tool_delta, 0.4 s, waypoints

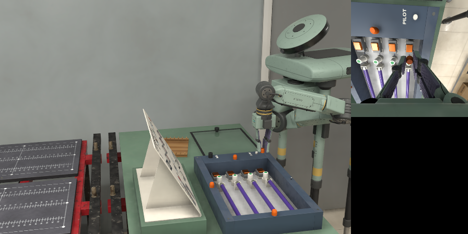R 350 716 1711, 0 100 1, 98 0 20, 16. Base. Camera 1675, -1 32 95, 100 2 0

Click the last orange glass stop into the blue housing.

R362541506500499504484 B500500500
